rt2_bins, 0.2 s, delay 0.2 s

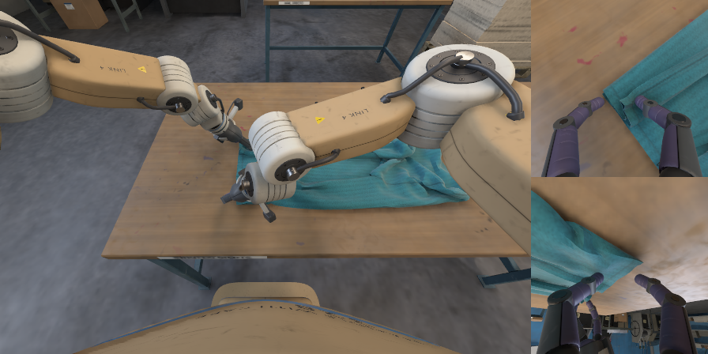R 390 68 26, 45 32 -83, -58 82 0, 46, tips 0 -32 146, 0 31 147. L 566 75 25, 41 -29 -87, -57 -82 0, 45, tips 0 31 146, 0 -31 147. Base. Head 0 54. Camera 103 1 482, 58 0 -81, 0 -100 0

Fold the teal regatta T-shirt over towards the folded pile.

0 128 128 127 128 128 128 163 128 128 128 128 128 128 128 128 127 128 128 128 164 128 128 128 128 128 128 128 128 128 128 128
